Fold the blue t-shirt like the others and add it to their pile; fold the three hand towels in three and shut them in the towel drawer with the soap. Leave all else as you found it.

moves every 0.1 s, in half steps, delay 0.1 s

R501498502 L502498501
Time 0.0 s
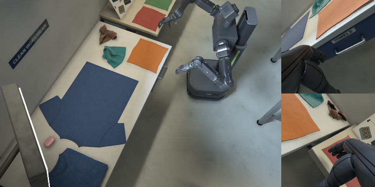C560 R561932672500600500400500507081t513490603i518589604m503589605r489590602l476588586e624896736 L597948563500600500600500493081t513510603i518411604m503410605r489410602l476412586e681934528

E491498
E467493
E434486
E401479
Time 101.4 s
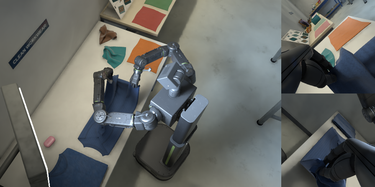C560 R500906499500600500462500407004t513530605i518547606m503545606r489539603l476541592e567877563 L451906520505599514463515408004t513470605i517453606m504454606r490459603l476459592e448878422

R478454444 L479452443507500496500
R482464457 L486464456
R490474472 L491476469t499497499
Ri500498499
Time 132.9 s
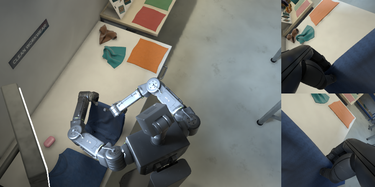C560 R472906445495599486531515594005t514530604i518548605m503547605r489544603l476544592e530821448 L428907465494599486463485408004t513470604i517453605m504454605r490457603l476457592e421843378

hold
hold
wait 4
R502492497 L502490497
R499484494 L502482494501500498500
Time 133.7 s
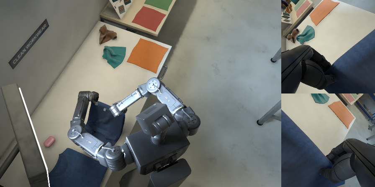C560 R472906445495599486531515594005t514530604i518548605m503547605r489544603l476544592e530821448 L428907465494599486463485408004t513470604i517453605m504454605r490457603l476457592e421843378

R497468490503500500500e488468496 L502464491504500498500
R495454486504498498500e479450491 L499450489504498498500
R494436485507498498500e474430487 L495436483507498498500
R497424485508498496500 L496428479507498498500
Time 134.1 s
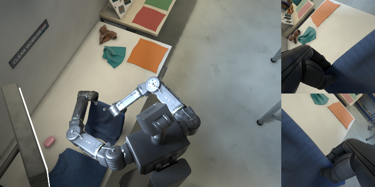C560 R472903444495599487530514594005t514530604i518548605m503547605r489544603l476544592e528817447 L428903465495599487463486408004t513470604i517453605m504454605r490457603l476457592e419842376

R495416486510498497500e481414482 L496422476508498496500
R497416488508498496500e482412478 L496420476508496496500
R500418490508498496500e481418475 L496420476508496496500
R502422491508496496500e490422477 L496422479508496496500
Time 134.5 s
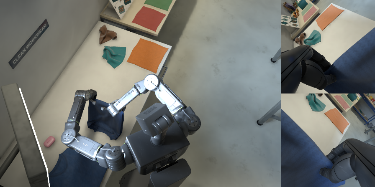C560 R470891442497600491529509595005t514530604i518548605m503547605r489544603l476544592e525805445 L427891461497600491464491407004t513470604i517453605m504454605r490457603l476457592e414838370

R504424495510492497500e496428479 L496426482511492496500
R503426500512486497500e502432481 L497428485512486497500
R503428505514482498500e507438485 L497428485512482497500
R505430507514480498500e510444487 L495430483512480497500
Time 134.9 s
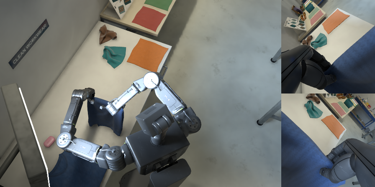C560 R470879441499600497526504597005t514531604i518549605m503547605r489544603l476544592e524792442 L426880459499600497468497405004t513470604i517453605m504454605r490457603l476457592e410834365

R503432510514478498500e513448490 L494432482514478495500
R501434511514478498500e516450490 L494434482515478497500
R500436516515478497500 L492436481515478497500t502480492
R502440520515478497500 L492438481514480498500
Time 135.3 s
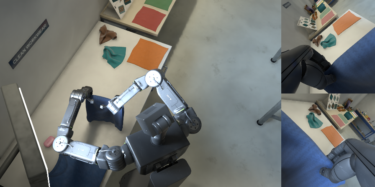C560 R470868443500600504515496599005t514531604i518549605m503547605r489544603l476544592e526783440 L425869457501600504479505402004t513470604i517453605m504454605r490457603l476457592e407830359

R504446524514480498500 L494444482512480497500
R506452525511482499500 L495452483511482499500
R507462521508486499500 L496462489510486497500
R506474515506490499500 L498472493l500501500
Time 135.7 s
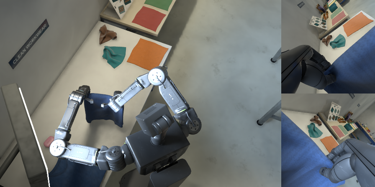C560 R470859447500599512503488599005t515531603i518549605m503547605r489544603l476544592e530777439 L423860454501599512490512401004t513470604i517453605m504454605r489457603l476457592e405828353

R504484508 L498482496503494500500
R503492502503498500500
hold
L504496498
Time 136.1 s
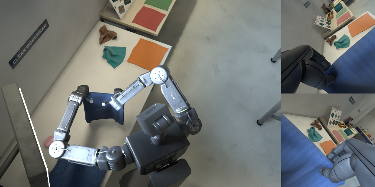C560 R470856449500599514499486599005t515531603i518549605m503547605r489544603l476544592e531775439 L422857454501599515494515401004t513470604i517453605m504454605r489457603l476458592e405827352

hold
hold
hold
hold
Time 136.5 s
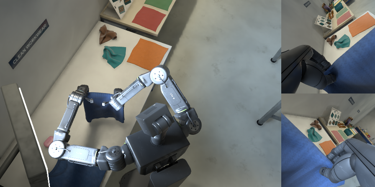C560 R470856449500599515499485599005t515531603i518549605m503547605r489544603l476544592e531775439 L422857454501599515495515401004t513470604i517453605m504454605r489457603l476458592e405827352

hold
L506498499
hold
hold
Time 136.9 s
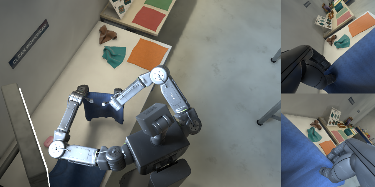C560 R470856449500599515499485599005t515531603i518549605m503547605r489544603l476544592e531775439 L422857454501599515495515401004t513470604i517453605m504454605r489457603l476458592e405827352

hold
hold
hold
hold
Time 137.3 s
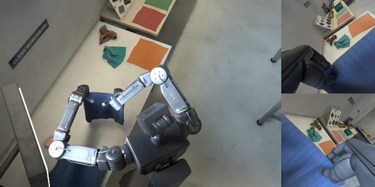C560 R470856449500599515499485599005t515531603i518549605m503547605r489544603l476544592e531775439 L422857454501599515495515401004t513470604i517453605m504454605r489457603l476458592e405827352

hold
hold
hold
hold
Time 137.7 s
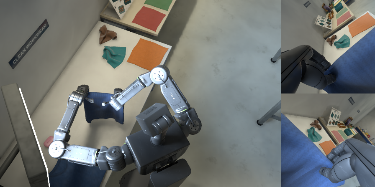C560 R470856449500599515499485599005t515531603i518549606m503547605r489544603l476544592e531775439 L422857454501599515495515401004t513470604i517453605m504454605r489457603l476458592e405827352

hold
hold
hold
hold
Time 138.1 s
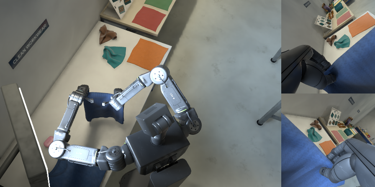C560 R470856449500599515499485599005t515531603i518549606m503547605r489544603l476544592e531775439 L422857454501599515495515401004t513470604i517453605m504454605r489457603l476458592e405827352

hold
hold
hold
hold
hold
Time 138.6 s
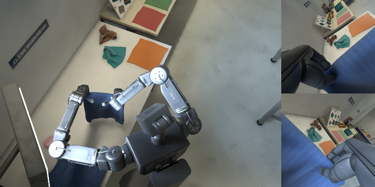C560 R470856449500599515499485599005t515531603i518549605m503547605r489544603l476544592e531775439 L422857454501599515495515401004t513470604i517453605m504454605r489457603l476458592e405827352

hold
hold
hold
hold
hold
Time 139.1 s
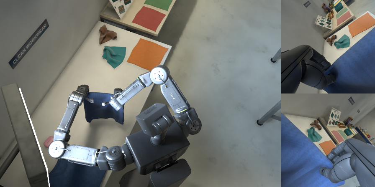C560 R470856449500599515499485599005t515531603i518549606m503547605r489544603l476544592e531775439 L422857454501599515495515401004t513470604i517453605m504454605r489457603l476458592e405827352

hold
hold
hold
hold
